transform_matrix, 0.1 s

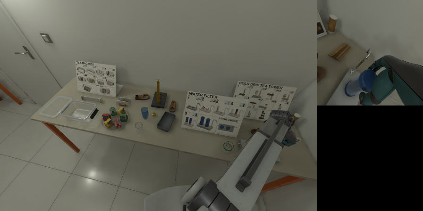R 387 -574 175, 0 1 -100, -40 -92 -1, 65, tips 15 8 122, 24 87 123, 7 87 123, -9 32 78, -18 32 70. Base. Head -2 48. Camera 32 167 914, 67 -2 -74, -4 -100 0
matrix: 0.917 -0.399 -0.005 0.387 -0.399 -0.917 0.011 -0.574 -0.009 -0.009 -1.000 0.175; gripper: 0.065; thumb: 0.015 0.008 0.122; index: 0.024 0.087 0.123; middle: 0.007 0.087 0.123; ring: -0.009 0.032 0.078; little: -0.018 0.032 0.070
base: 0.000 0.000 0.000
head: -0.035 0.836

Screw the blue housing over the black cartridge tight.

matrix: 0.999 0.052 0.002 0.386 0.052 -0.999 0.002 -0.573 0.002 -0.002 -1.000 0.175; index: 0.024 0.088 0.123; ring: -0.009 0.031 0.077; little: -0.017 0.033 0.071
